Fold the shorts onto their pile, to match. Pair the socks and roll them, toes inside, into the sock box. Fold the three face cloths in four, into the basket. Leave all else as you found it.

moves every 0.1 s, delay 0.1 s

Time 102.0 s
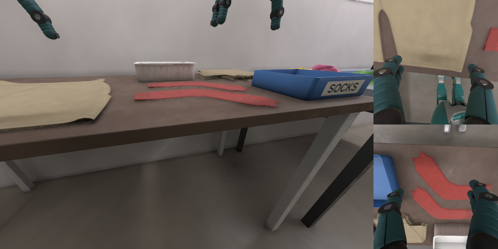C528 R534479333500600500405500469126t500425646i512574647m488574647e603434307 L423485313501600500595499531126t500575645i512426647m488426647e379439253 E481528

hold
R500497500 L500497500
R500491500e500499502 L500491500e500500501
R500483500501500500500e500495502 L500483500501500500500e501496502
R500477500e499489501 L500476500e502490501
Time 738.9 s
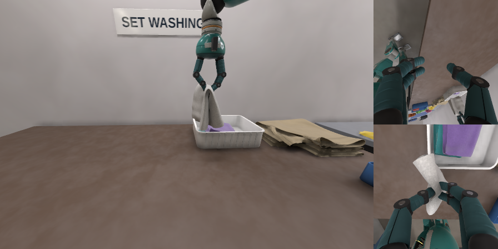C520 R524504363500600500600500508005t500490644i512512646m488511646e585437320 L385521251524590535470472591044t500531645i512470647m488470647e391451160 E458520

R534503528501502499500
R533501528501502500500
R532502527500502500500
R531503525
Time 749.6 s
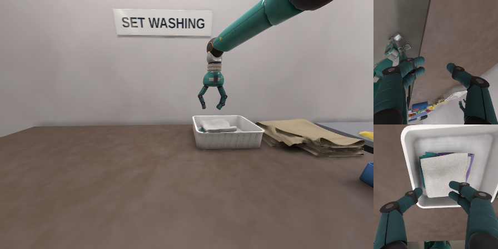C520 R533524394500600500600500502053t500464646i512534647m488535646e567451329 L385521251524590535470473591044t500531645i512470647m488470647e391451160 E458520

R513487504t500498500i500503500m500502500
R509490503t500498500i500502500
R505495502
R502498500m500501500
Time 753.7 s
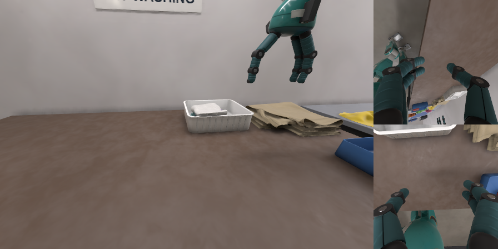C526 R558505334500600500600500508109t500436646i512562647m488562647e623452298 L384518244522590537464473589044t500531645i512470647m488470647e396449154 E454526

hold
hold
hold
hold
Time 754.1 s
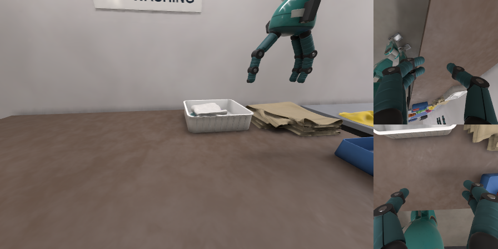C526 R558505334500600500600500508109t500436646i512562647m488562647e623452298 L384518244522590537464473589044t500531645i512470647m488470647e396449154 E454526

hold
hold
hold
hold
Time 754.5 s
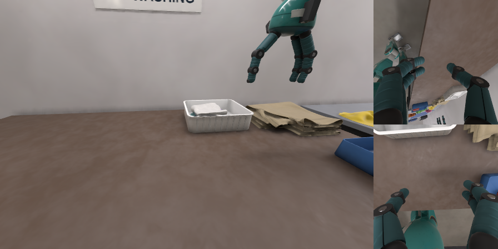C526 R558505334500600500600500508109t500436646i512562647m488562647e623452298 L384518244522590537464473589044t500531645i512470647m488470647e396449154 E454526

done
